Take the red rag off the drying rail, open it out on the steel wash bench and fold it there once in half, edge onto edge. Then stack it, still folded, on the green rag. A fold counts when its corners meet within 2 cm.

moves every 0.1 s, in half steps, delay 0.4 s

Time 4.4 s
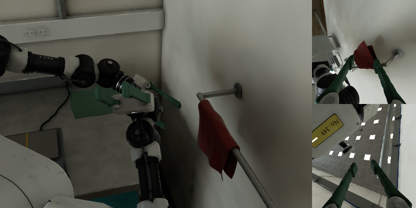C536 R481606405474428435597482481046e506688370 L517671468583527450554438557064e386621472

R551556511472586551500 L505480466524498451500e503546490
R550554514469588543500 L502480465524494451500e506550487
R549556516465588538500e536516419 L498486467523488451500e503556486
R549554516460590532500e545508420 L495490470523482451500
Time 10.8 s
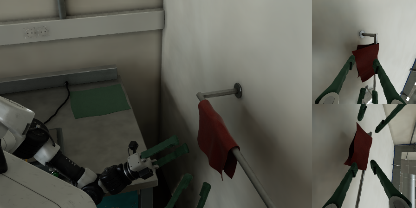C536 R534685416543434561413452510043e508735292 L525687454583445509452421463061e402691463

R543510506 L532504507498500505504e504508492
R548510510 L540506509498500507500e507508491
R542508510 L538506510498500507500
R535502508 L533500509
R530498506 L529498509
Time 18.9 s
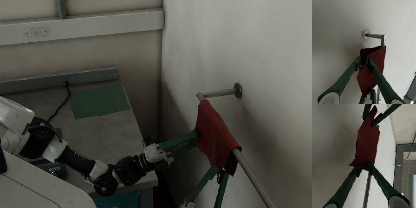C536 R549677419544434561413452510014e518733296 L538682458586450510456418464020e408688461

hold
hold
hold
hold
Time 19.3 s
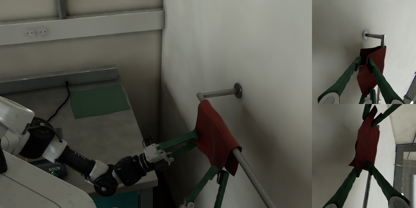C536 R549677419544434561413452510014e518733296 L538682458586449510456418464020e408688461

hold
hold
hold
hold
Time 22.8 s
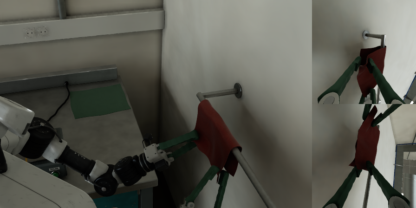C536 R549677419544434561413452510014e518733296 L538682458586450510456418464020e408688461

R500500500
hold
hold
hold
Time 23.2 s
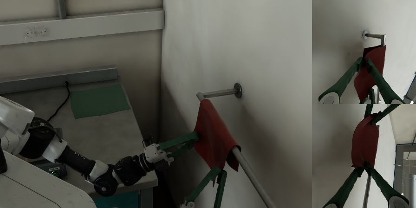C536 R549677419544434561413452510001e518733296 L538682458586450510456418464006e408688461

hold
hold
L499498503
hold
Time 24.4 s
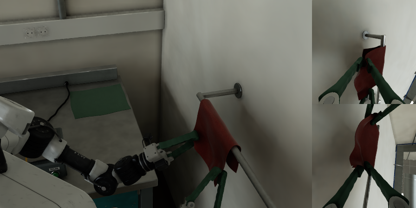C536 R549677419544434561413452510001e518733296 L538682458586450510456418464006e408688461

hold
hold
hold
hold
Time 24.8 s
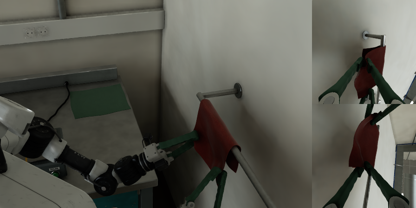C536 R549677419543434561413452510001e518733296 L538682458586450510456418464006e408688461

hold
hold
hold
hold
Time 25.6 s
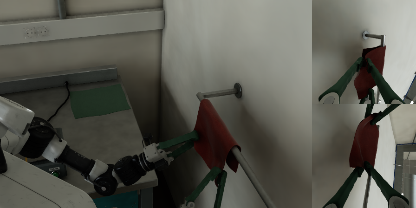C536 R549677419543434561413452510001e518733296 L538682458586450510456418464006e408688461

hold
hold
hold
hold
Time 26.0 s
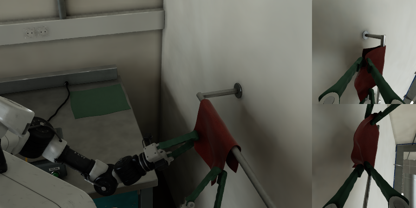C536 R549677419544434561413452510001e518733296 L538682458586450510456418464006e408688461

hold
hold
hold
hold
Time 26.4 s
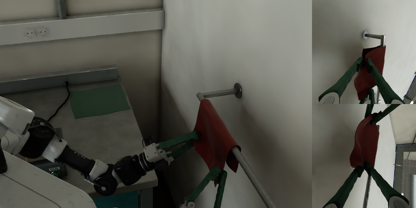C536 R549677419544434561413452510001e518733296 L538682458586450510456418464006e408688461

hold
hold
hold
hold
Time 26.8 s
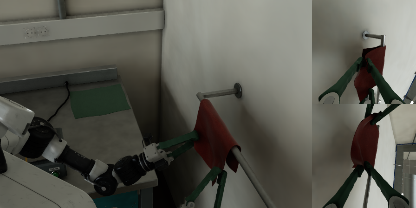C536 R549677419544434561413452510001e518733296 L538682458586450510456418464006e408688461

hold
hold
hold
hold
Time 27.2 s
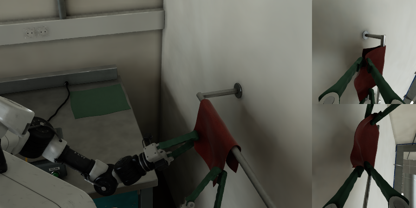C536 R549677419544434561413452510001e518733296 L538682458586450510456418464006e408688461

hold
hold
hold
hold
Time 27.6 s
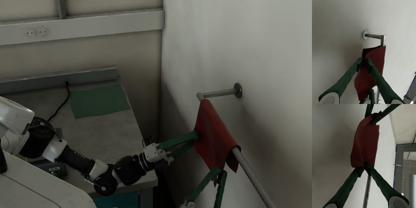C536 R549677419544434561413452510001e518733296 L538682458586450510456418464006e408688461

hold
hold
hold
hold
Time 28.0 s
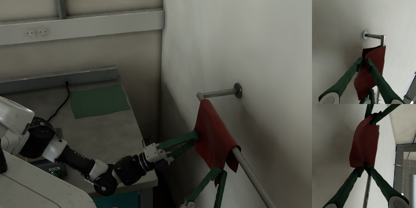C536 R549677419544434561413452510001e518733296 L538682458586450510456418464006e408688461

hold
hold
hold
hold
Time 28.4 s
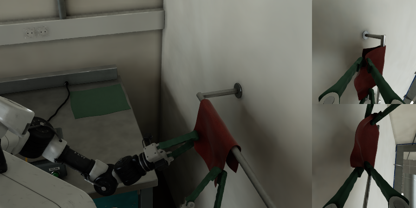C536 R549677419544434561413452510001e518733296 L538682458586450510456418464006e408688461

hold
hold
hold
hold
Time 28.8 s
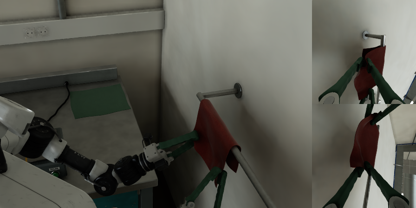C536 R549677419543434561413452510001e518733296 L538682458586450510456418464006e408688461

hold
hold
hold
hold
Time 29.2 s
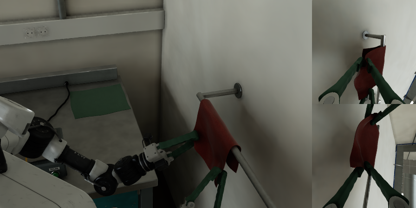C536 R549677419544434561413452510001e518733296 L538682458586450510456418464006e408688461

hold
hold
hold
hold
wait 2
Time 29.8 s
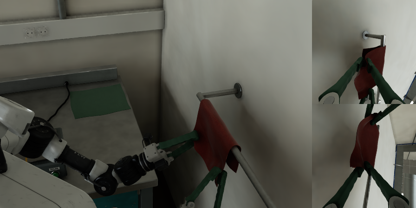C536 R549677419544434561413452510001e518733296 L538682458586450510456418464006e408688461

hold
hold
hold
hold
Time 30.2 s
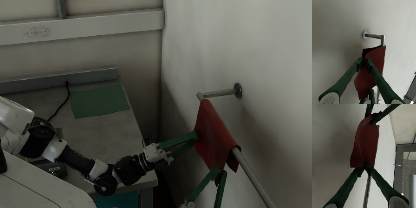C536 R549677419544434561413452510001e518733296 L538682458586450510456418464006e408688461

hold
hold
hold
hold
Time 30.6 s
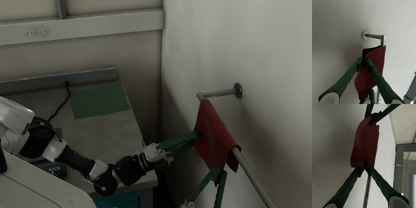C536 R549677419544434561413452510001e518733296 L538682458586450510456418464006e408688461

hold
hold
hold
hold
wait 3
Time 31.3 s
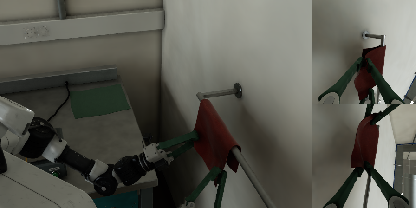C536 R549677419543434561413452510001e518733296 L538682458586450510456418464006e408688461

hold
hold
hold
hold
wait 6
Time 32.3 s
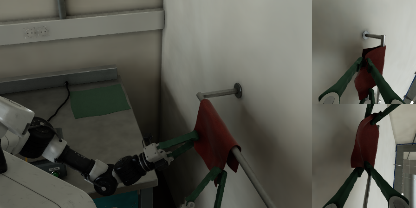C536 R549677419544434561413452510001e518733296 L538682458586450510456418464006e408688461

hold
hold
hold
hold
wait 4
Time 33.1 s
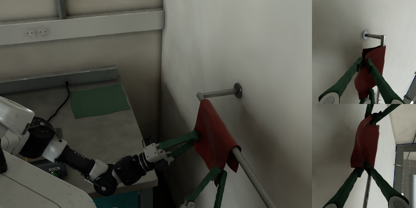C536 R549677419543434561413452510001e518733296 L538682458586450510456418464006e408688461

hold
hold
hold
hold
hold
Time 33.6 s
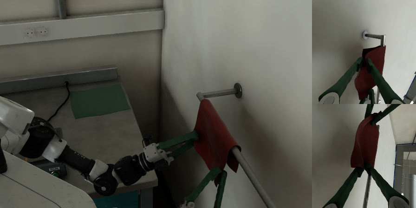C536 R549677419543434561413452510001e518733296 L538682458586450510456418464006e408688461

hold
hold
hold
hold
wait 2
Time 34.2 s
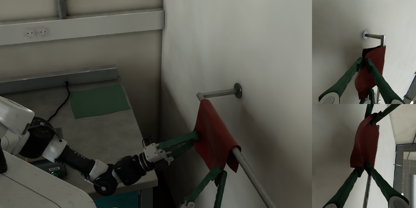C536 R549677419543434561413452510001e518733296 L538682458586450510456418464006e408688461

hold
hold
hold
hold
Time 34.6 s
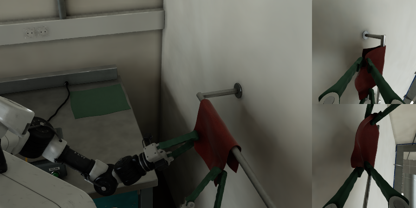C536 R549677419543434561413452510001e518733296 L538682458586450510456418464006e408688461

hold
hold
hold
hold
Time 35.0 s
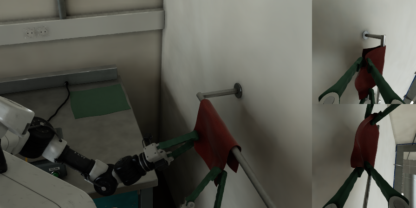C536 R549677419543434561413452510001e518733296 L538682458586450510456418464006e408688461

hold
hold
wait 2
R500500500500500500534
hold
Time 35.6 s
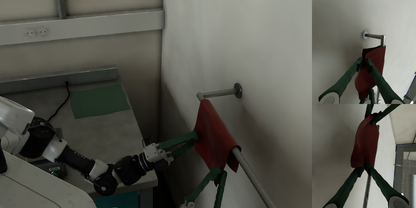C536 R549677419543434561413452510001e518733296 L538682458586450510456418464006e408688461

hold
hold
hold
hold
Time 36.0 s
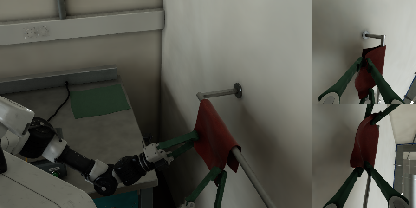C536 R549677419543434561413452510001e518733296 L538682458586450510456418464006e408688461

R500502500500500500503
R498512501
R497524499
R497528499
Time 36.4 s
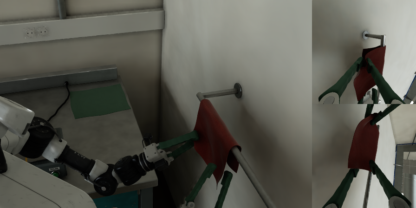C536 R549677419543434561413452510036e518733296 L538682458586450510456418464006e408688461

R498530501
R498528501
R501528502
R500516500
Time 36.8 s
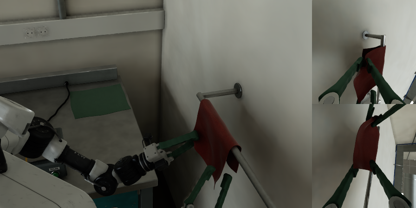C536 R548680419543434561413452510039e517733296 L538682458586450510456418464006e408688461

hold
hold
hold
hold
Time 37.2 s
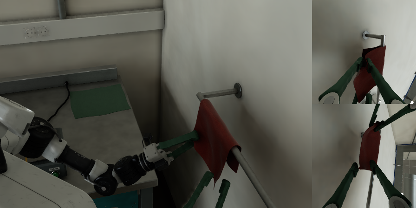C536 R548686419543434561413452510039e515734295 L538682458586450510456418464006e408688461

hold
hold
hold
hold
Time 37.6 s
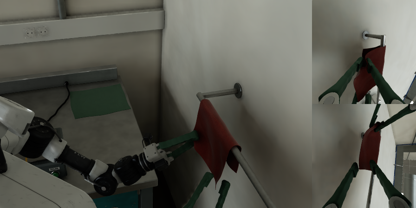C536 R548686419543434561413452510039e515734295 L538682458586450510456418464006e408688461

hold
hold
hold
hold
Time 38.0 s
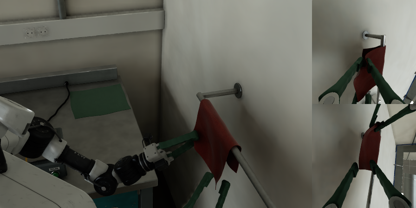C536 R548686419543434561413452510039e515734295 L538682458586450510456418464006e408688461

hold
R496500508500500500495
R492498514500500500461
R493498511
R497500503
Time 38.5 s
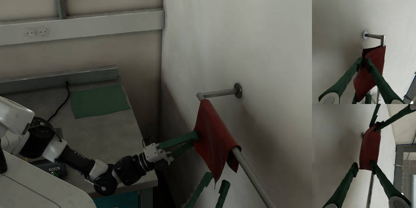C536 R548686419543434561413452510039e515734295 L538682458586450510456418464006e408688461

hold
hold
hold
hold
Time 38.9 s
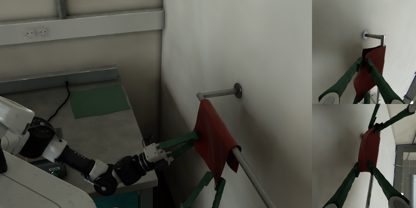C536 R547686421544434561413452510021e514734297 L538682458586450510456418464006e408688461

hold
hold
hold
hold
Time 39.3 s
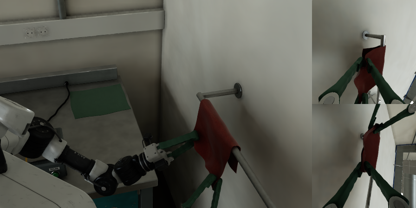C536 R547686421543434561413452510001e514734297 L538682458586450510456418464006e408688461

hold
hold
hold
hold
